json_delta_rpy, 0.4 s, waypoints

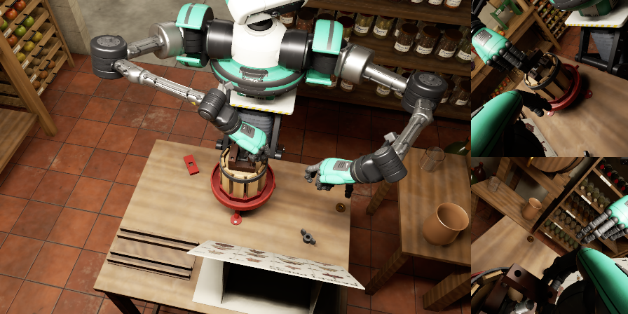R 362 50 268, 0 0 -100, 0 100 0, 17, tips 15 32 124, 24 64 125, 6 64 125, -10 42 56, -22 42 51. L 422 271 273, 0 0 -100, 33 94 0, 90, tips 15 6 124, 24 -100 125, 6 -99 125, -10 -40 66, -22 -39 60. Base. Camera 1008 140 1146, -58 -12 -81, -21 98 0

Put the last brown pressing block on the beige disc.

{"right": {"position": {"x": -0.5, "y": -0.5, "z": -5.9}, "rotation": {"roll": -0.4, "pitch": 0.8, "yaw": 2.2}, "grip": 0.03, "thumb": {"thumb_x": 1.8, "thumb_y": 15.5, "thumb_z": -4.8}, "index": {"index_x": -1.2, "index_y": -7.9, "index_z": -2.5}, "middle": {"middle_x": 0.5, "middle_y": -6.0, "middle_z": -2.5}, "ring": {"ring_x": -0.5, "ring_y": -0.5, "ring_z": 0.6}, "little": {"little_x": 0.5, "little_y": -0.4, "little_z": 0.3}}, "left": {"position": {"x": -0.2, "y": -0.4, "z": 0.0}, "thumb": {"thumb_x": 0.1, "thumb_y": 0.0, "thumb_z": 0.0}, "index": {"index_x": -0.1, "index_y": 0.0, "index_z": 0.0}, "middle": {"middle_x": 0.0, "middle_y": -0.2, "middle_z": 0.0}, "little": {"little_x": 0.2, "little_y": 0.0, "little_z": 0.1}}, "base": {"forward": 0.0, "left": 0.1, "turn_left": 0.0}}
